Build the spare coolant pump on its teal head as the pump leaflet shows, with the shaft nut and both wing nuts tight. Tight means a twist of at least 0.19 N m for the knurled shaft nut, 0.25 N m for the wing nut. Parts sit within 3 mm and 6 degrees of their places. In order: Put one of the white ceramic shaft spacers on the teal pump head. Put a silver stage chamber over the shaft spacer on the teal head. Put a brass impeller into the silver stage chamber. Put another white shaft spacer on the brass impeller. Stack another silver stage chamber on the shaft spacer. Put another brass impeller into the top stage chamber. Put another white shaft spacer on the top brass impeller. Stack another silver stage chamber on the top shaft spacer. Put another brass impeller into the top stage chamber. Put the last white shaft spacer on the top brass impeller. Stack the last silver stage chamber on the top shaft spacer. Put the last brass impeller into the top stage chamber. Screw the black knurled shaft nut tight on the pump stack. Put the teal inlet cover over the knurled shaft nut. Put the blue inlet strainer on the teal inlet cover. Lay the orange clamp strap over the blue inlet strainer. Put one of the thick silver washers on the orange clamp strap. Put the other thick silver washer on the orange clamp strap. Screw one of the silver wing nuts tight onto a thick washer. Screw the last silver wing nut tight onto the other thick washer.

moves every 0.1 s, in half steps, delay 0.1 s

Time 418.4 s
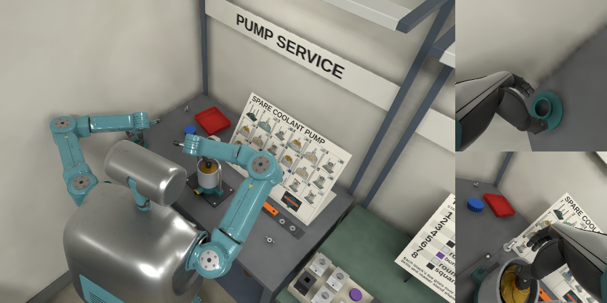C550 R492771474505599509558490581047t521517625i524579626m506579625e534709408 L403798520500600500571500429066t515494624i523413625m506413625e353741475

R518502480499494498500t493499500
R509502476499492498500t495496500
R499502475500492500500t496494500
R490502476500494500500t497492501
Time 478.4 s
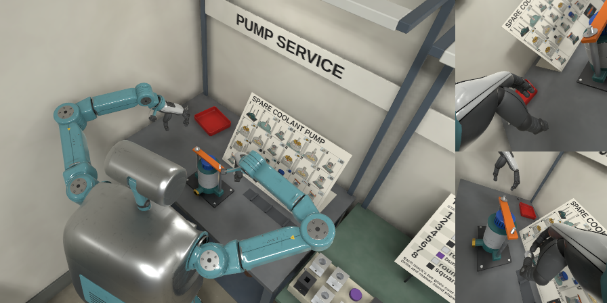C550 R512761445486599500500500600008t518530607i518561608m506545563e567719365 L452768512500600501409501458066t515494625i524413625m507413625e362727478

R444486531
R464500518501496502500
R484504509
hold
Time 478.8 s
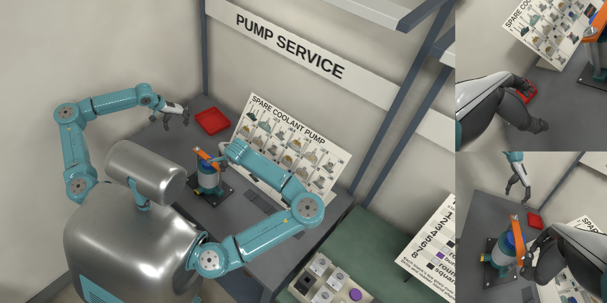C550 R500758452486599498491501600008t518530607i518561608m506545563e561715377 L452768512500600501409501458066t515494625i524413625m507413625e362727478

hold
hold
hold
R501502502499500503500
R501504502498500504500
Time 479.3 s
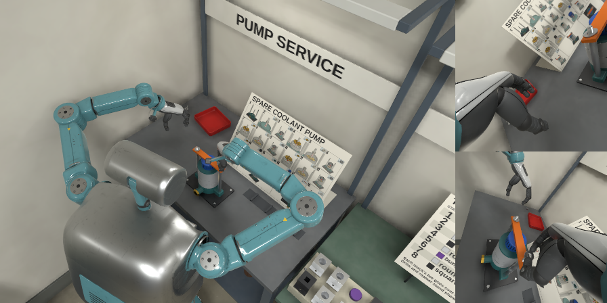C550 R499758452486599498491500600008t518530607i518561608m506545563e561715378 L452768512500600501409501458066t515494625i524413625m507413625e362727478

R502508503498500504500
R502510503498500504500t499505496
R501514502e498500501
R501514502
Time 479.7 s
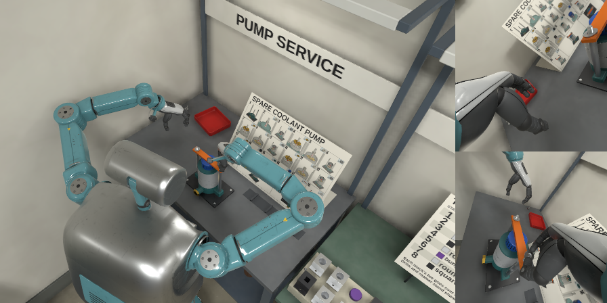C550 R499760453483598497491502600008t518530607i518561608m506545563e562716378 L452768512500600501409501458066t515494625i524413625m507413625e362727478

R500508500
R500504500
hold
hold
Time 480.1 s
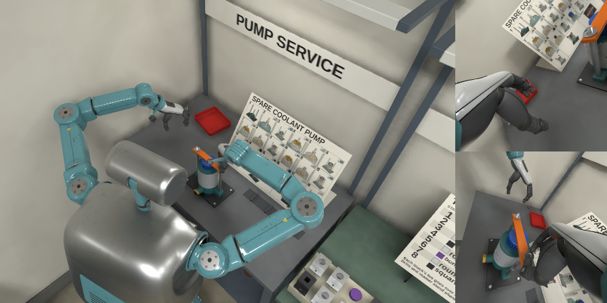C550 R499761453483598497491502600008t518530607i518561608m506545563e562716378 L452768512500600501409501458066t515494625i524413625m507413625e362728478

hold
R500506500
R500512500
R500514500
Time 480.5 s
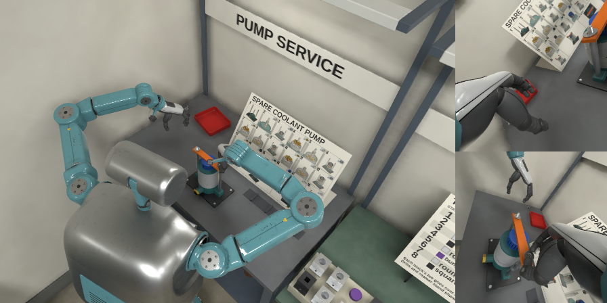C550 R499762453483598497491502600008t518530607i518561608m506545563e562716378 L452768512500600501409501458066t515494625i524413625m507413625e362728478

R500512500
hold
hold
R500500500
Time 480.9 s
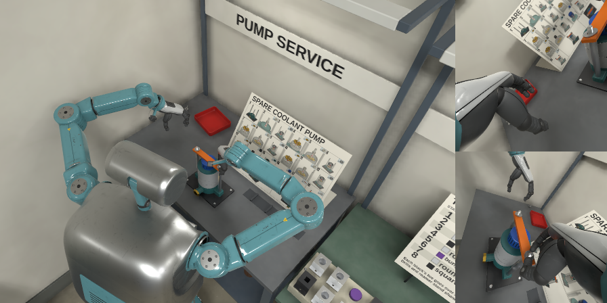C550 R499764453483598497491502600008t518530607i518561608m506545563e562718378 L452768512500600501409501458066t515494625i524413625m507413625e362728478

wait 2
Rt499502498i501496498 L501490506
R500500500500502500500t501500500i500499500 L504482514500496500500
Rt500499500i500501500 L510482524500486500500
R500498500500498500500t500498500i500502500 L514488536500476500500
R500486500t500497500i500503500 L516496546500468500500
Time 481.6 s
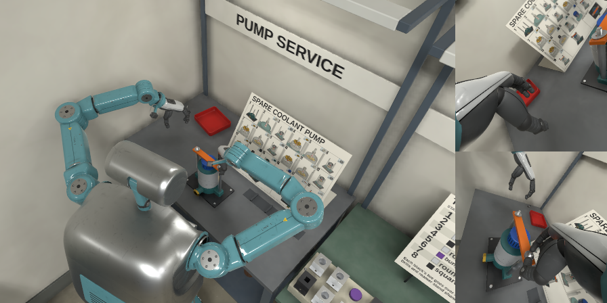C550 R499764453483598497492502600008t518530607i518561608m506545563e562717378 L453765515500600501411501454066t515494625i524413625m507413625e364726479

R500470500t499493501i499508500m500499505 L515504549500464500500
R503456498t499495500m500499506 L516508551500464500500e540488509
R510456494500502500500t499497499i499505499m500500506 L518508550500464500500e542488508
R526484485501510497500m500500506 L517510548502464499500e542492508
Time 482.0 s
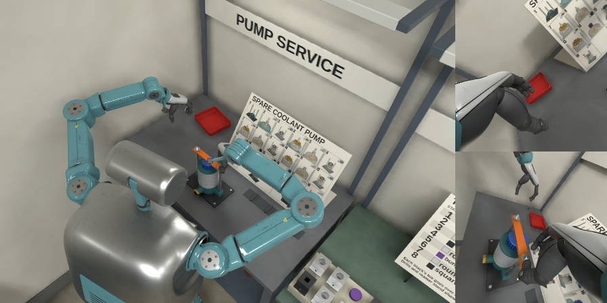C550 R499759452483598496490502600017t517524608i517568608m506544567e562715377 L456765525500600500425500434066t515494625i524413625m507413625e372724480

R542520478500518493500m500500505 L517516548502464499500e542500508
R553544471501528490500 L516518544500466500500e542498505
R555556468502534487500m500500502 L512522537500470500500
R557564467499536487500 L508524525503482501500
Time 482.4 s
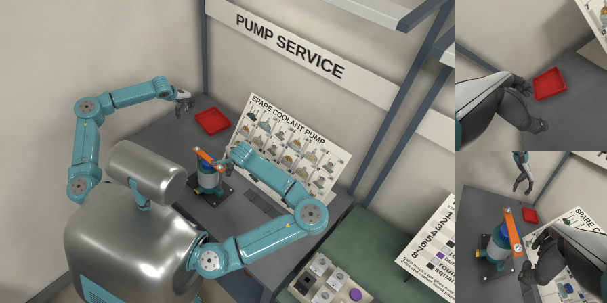C550 R508760448487599499503501600019t517523606i517570607m506544573e564716371 L460768535500600499445500417066t515494625i524413625m507413625e381723482

R555568470499536487500 L506526518
R549568474497534488500 L502516508500498500500
R540564477497530488500
R528552484498520492500 L500500500
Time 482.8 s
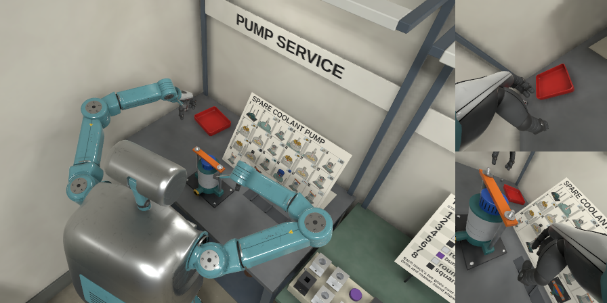C550 R519774442496600501529500596019t517523606i517570607m506544574e567720366 L461773539500600500452500412066t515494625i524413625m507413625e385725483

R514538492
R507520496499502498500
R502506499
hold
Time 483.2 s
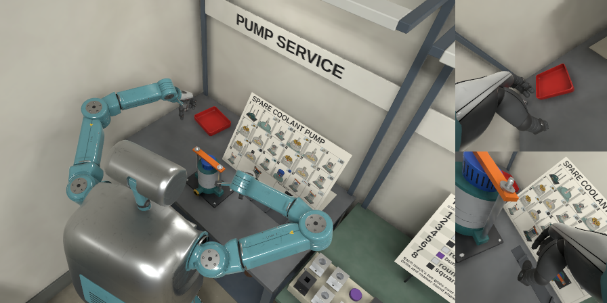C550 R524783440499600500538500593019t517523606i517570607m506544574e568724366 L461773539500600500452500412066t515494625i524413625m507413625e385725483

hold
hold
B502504495
R500500500 B506514482
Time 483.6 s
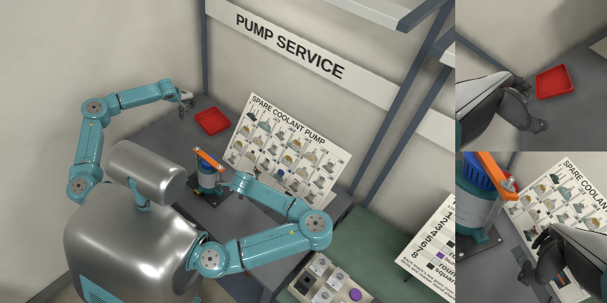C550 R524783440500600500538500593019t517523606i517570607m506544574e568724366 L461773539500600500452500412066t515494625i524413625m507413625e385725483

B512528465
B518539450
B522546442
B523547440
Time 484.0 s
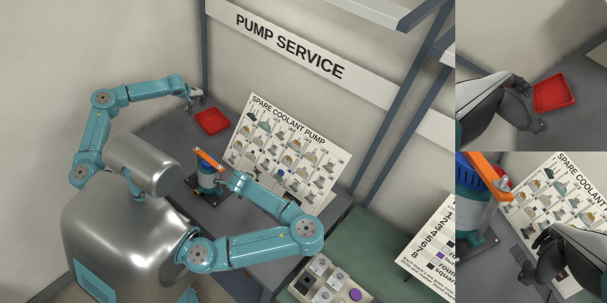C550 R524783440500600500548500588019t517523606i517570607m506544574e561724362 L474773546500600500442500419066t515494625i524413625m507413625e390725496

B520542446
B515533458
B509519475
hold
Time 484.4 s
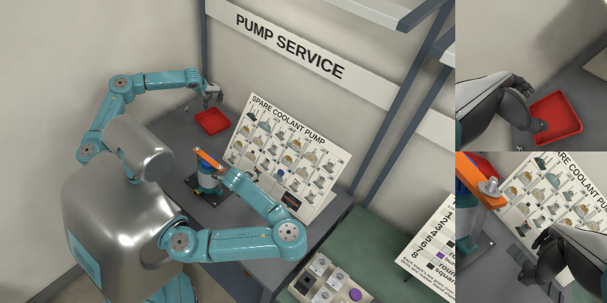C550 R525783441500600500561500579019t517523606i517570607m506544574e548724358 L491773554500600499430500428066t515494625i524413625m507413625e402725518

hold
hold
hold
hold
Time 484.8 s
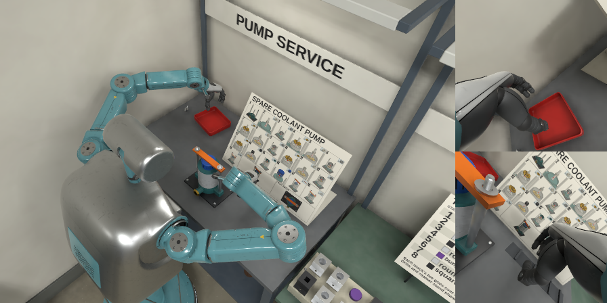C550 R525783440500600500561500579019t517523606i517570607m506544574e548724358 L492773553500600500430500428066t515494625i524413625m507413625e403725519

hold
hold
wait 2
Rt500499503i500502505m500500503
Rt501492512i500512514m499502518
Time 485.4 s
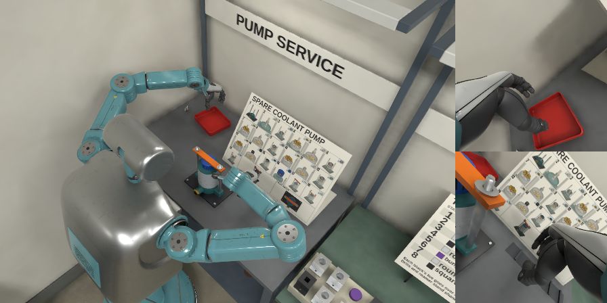C550 R525783440500600500561500579019t517523607i517570608m506544574e548724358 L492773553500600500430500428066t515494625i524413625m507413625e403725520

Rt501479517i501525517m498518538
Rt501471513i506527511m500550545
Rt500474505i507518503m501554531
Rt498486499i505507499m502541511
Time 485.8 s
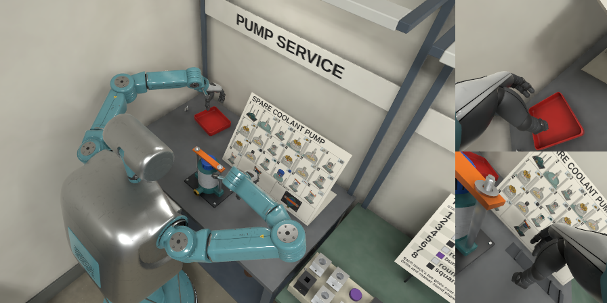C550 R525783440500600500561500579075t518498625i520600626m505575622e548724358 L492773553500600500430500428066t515494625i524413625m507413625e403725520

Rt497494498i502504498m501520500
hold
Rt499499500m500504499
Rt500499500
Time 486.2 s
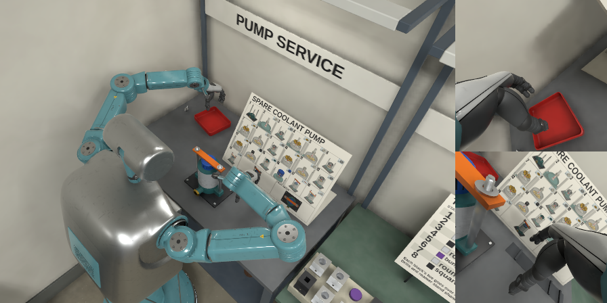C550 R525783440500600500561500579096t515489623i523601626m506605625e548724358 L492773553500600500430500428066t515494625i524413625m507413625e403725520

hold
R501500499t500511501i501498499m500494500 L494502503t500494500i500507500m500506500
R504502493t500512501i501492499m500488500 L486508509500498500500t500489500i500512500m500511500
R507504484t500511500i500490499m500487500 L479512516500492500500t500488500i500513500m500512500
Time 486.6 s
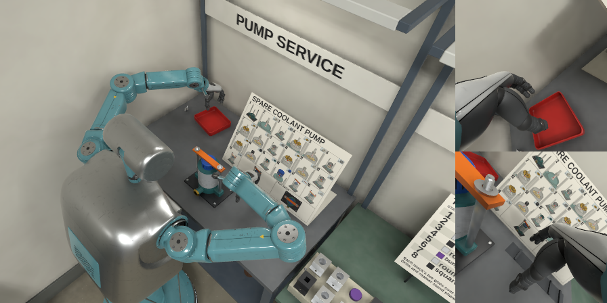C550 R525783440500600500561500579092t516494624i524599626m506603625e548724358 L491773554500600500430500428060t515491625i524417625m507416625e403725520

R512506476500498500500t500510500i500489500m500488500 L478514517500480500500t500490500i500505500m500505500
R518508467500496500500t499513500i500488500m500488500 L475514517500470500500t500497500i500504500m500505500
R523512459500494500500t499514500i500487500m500488500 L475514517500466500500t500497500
R526514450500494500500t500512500i500488500m500488500 L473514519500464500500m500502500
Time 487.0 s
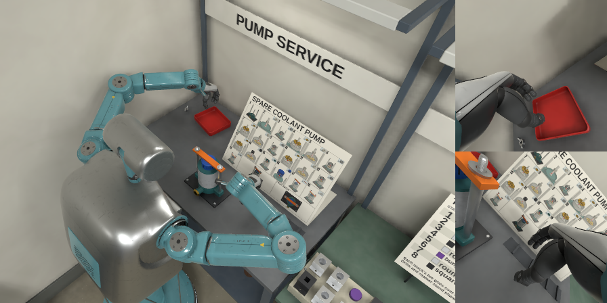C550 R528784434500600500560500580061t515509624i524584625m506586625e547726351 L486776557500600500443500418040t515481625i524426625m507426625e400726520

R529514447500494500500t500510500i500495500m500488500 L473516519500462500500t500492499i499504500m500504499
R529516444500492500500t500502500i500495500m500495500 L472516520501462501500t500498500i500501500m500501500
R529518444500492500500t500502500i500496500m500496500 L472516520501462501500t500501500e507498498
R530518443500492500500t500503500 L473514519500464500500i500498500e510496498
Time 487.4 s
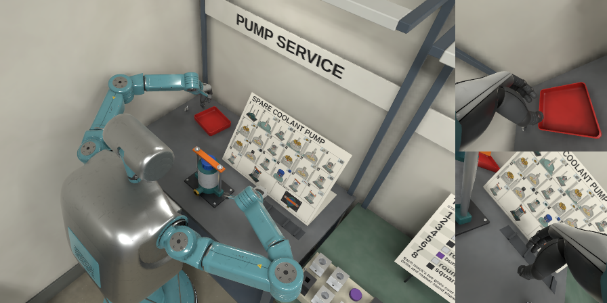C550 R534787423500600501555499583041t515518624i524575625m506574625e544733334 L480780562500600500467500406033t515477624i524429625m506429625e400727520

R532516444500492500500i500499500m500498500 L473514519500464500500i500499500m500499500e510498498
R530518446497492500500t500501500 L472516520500462500500
R530520446497492500500t500502500i500499500m500499500 L474518522500462500500
R529520447500492500500t500501500i500499500m501500500 L475518520500464500500
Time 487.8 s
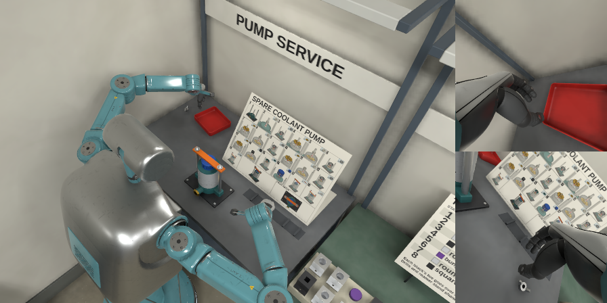C550 R541791411500600500550500587037t515521624i524572625m506572625e535740319 L475783566501600500494500400036t515479624i524428625m507428625e402727520

R526520450500494500500i501500500 L473516519501464501500
R522520457500494500500i500501500 L473516519501464501500
R519520466 L472518520500462500500
R514518477500498500500m499500500 L472518520499462501500
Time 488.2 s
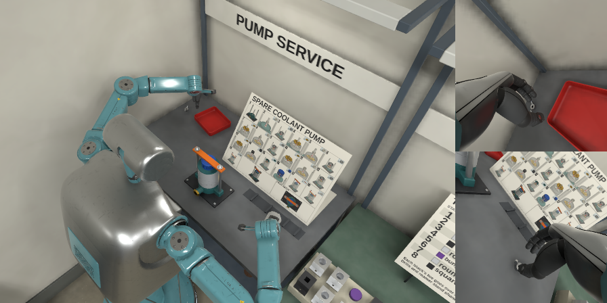C550 R546796401500600500546500589036t515522624i524572625m507572625e526745308 L469786570500600500521500402036t515479624i524428625m507428625e405729520

R507516487 L473518519499464501500
R503510494 L473518519501464501500
R501504499 L473518519501462501500e524508493
L473520519500462500500
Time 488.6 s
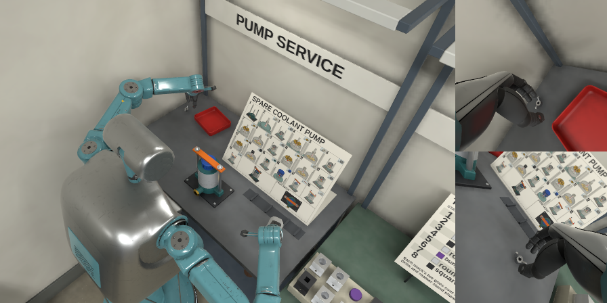C550 R547798399500600500545500589036t515522624i524573625m506572625e523746306 L463790574500600500547500412036t515479624i524428625m507428625e409732519

L476518519500464500500
L475520517500464500500
L478520515501466501500
L482520513501476501500
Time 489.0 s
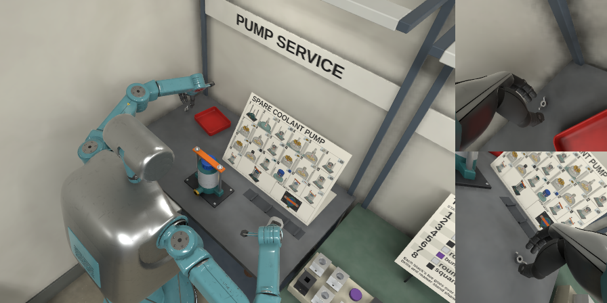C550 R547798399500600500546500589036t515522624i524573625m506572625e523746306 L458794578500600500569499427036t515479624i524428625m507428625e415735518

L485522513500488500500
L489518509500496500500
L493510504
L499502501
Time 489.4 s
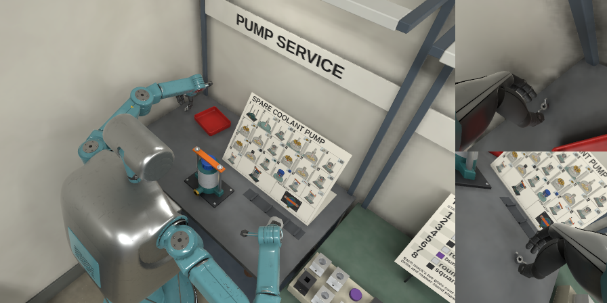C550 R547798399500600500545500589036t515522624i524573625m506572625e523746306 L455798580500600500575500434036t515479624i524428625m507428625e418739517

hold
hold
hold
L500506503t500499500i500501500m500501500
L502514507
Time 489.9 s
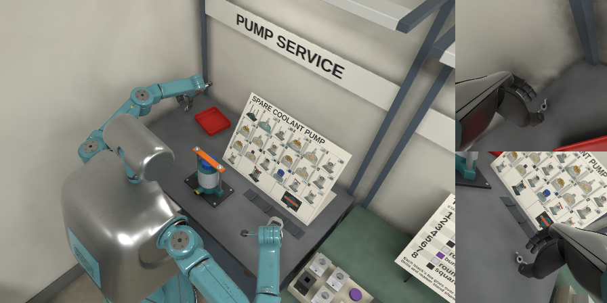C550 R547798399500600500546500589036t515522624i524573625m506572625e523746306 L455798580500600500575500434036t515479624i524428625m507428625e418739517

L502526510
L503534508500498500500
L501534504
L501526501
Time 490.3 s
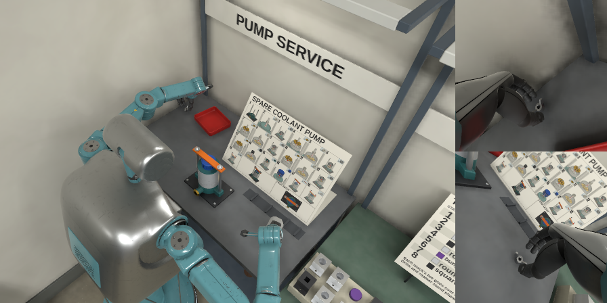C550 R547798399500600500546500589036t515522624i524573625m506572625e523746306 L455804582500600500575500434034t515478624i524429625m507429625e421743515

L500514500
hold
L500500500
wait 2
L500502500t500495500i500504500m500505500
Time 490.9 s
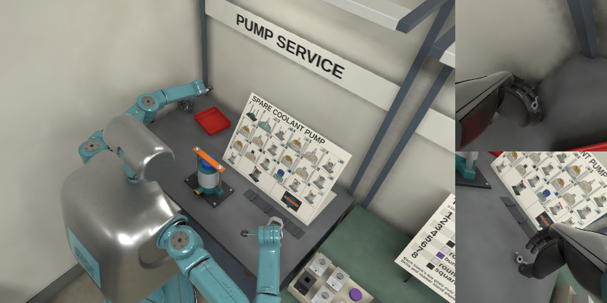C550 R547798399500600500546500589036t515522624i524573625m506572625e523746306 L455807582500600500575500434034t515478624i524429625m507429625e423746514

hold
L500502500t500495500i500505500m500505500
Lt500495500i500505500m500505500
Lt500496500i500505500m500505500
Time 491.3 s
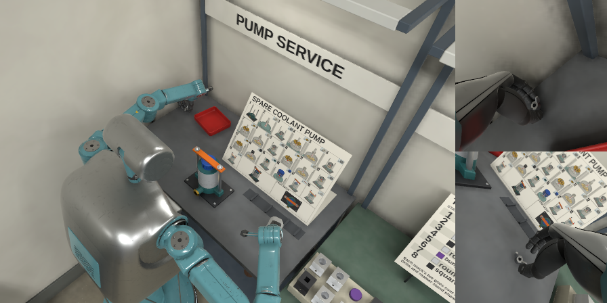C550 R547798399500600500546500589036t515522624i524573625m506572625e523746306 L455807582500600500575500434024t516473624i524434625m506434625e423746514

Lt500496500i500505500m500505500
Lt500496500i500505500m500505500
Lt499495500i500505500m500505500
Lt499495500i500505500m500505500
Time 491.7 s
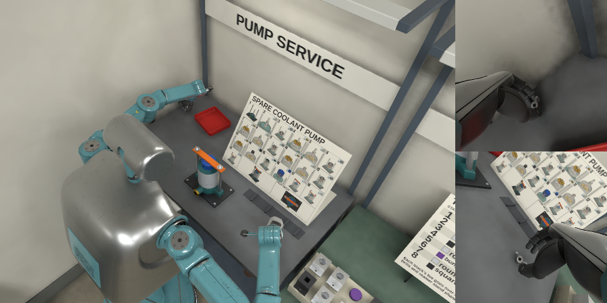C550 R547798399500600500546500589036t515522624i524573625m506572625e523746306 L455807582500600500575500434013t516468625i524440625m506440625e423746514

Lt500498500i500501500m500501500
Lt501494498i499502499m500502498
Lt502488496i499504498m499505497
L500498500t502486495i499506498m499506497
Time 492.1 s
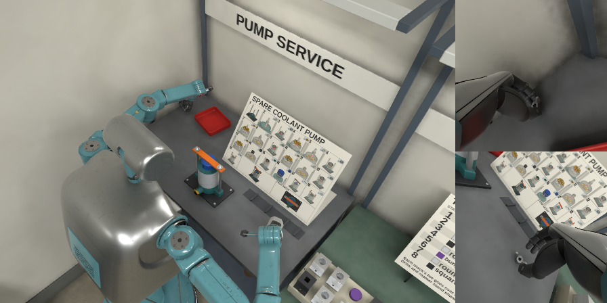C550 R547798399500600500546500589036t515522624i524573625m506572625e523746306 L455807582500600500575500434011t515467625i524441626m507442625e423746514

L500492500t501488496
L500482500t501488496i498508497m500507497
L501472496
L504462479
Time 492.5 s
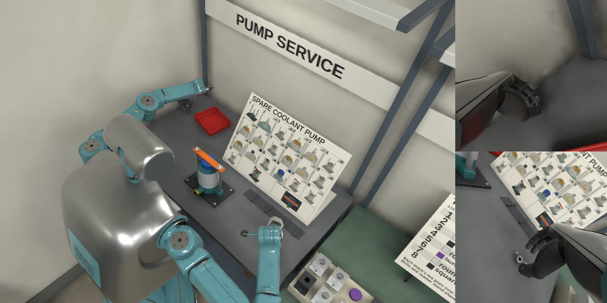C550 R547798399500600500546500589036t515522624i524573625m506572625e523746306 L455805582500600500575500434009t516465624i524441625m506442625e422745515

L508458457e461454518
L512452436e455450515
L514448419e458450509
Re500506500 L518446409e470456505
